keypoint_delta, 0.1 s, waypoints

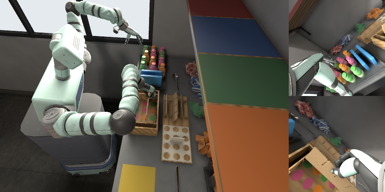R 32 706 570, 0 100 0, 99 0 -15, 0, tips 12 35 104, 17 44 105, 3 45 105. L -68 593 927, 0 100 0, -100 0 -6, 81, tips 13 10 103, 18 -89 104, 3 -90 105. Base. Camera 1645, 1 77 63, 100 -1 0

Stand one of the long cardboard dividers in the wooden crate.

R492509502514501496523497496t505527486i499482490m501491495 L500500500501500500501499500
